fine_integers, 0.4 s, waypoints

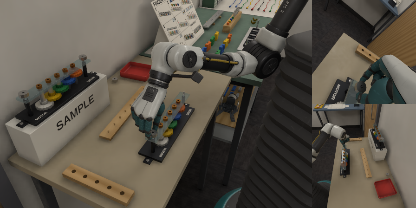R 507 -206 91, 0 -1 -100, 87 50 0, 11, tips 12 28 125, 17 63 126, 6 45 69, -10 41 62, -22 41 56. Base. Camera 765 300 608, -38 -71 -59, -88 47 0
50701,-20583,9060,15686,27207,-96,1100,1209,2798,12499,1709,6254,12585,638,4541,6940,-1030,4096,6227,-2196,4063,5633,0,0,0

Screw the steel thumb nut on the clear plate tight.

50670,-20573,9070,15696,27203,-108,1874,1246,2227,12406,1717,6699,12516,637,4534,6898,-1031,4096,6194,-2167,4065,5592,-2,-1,2
